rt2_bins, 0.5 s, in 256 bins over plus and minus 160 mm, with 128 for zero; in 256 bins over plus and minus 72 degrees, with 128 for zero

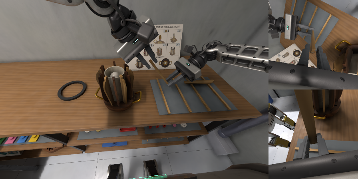R 421 -200 128, -19 76 -62, 97 24 0, 20. L 396 -89 258, 14 -60 -79, -19 77 -61, 19. Base. Head -5 48. Camera 119 -7 429, 67 -6 -74, -9 -100 0

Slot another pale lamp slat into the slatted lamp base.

0 128 128 128 128 128 128 174 128 128 128 128 128 128 255 128 128 128 128 128
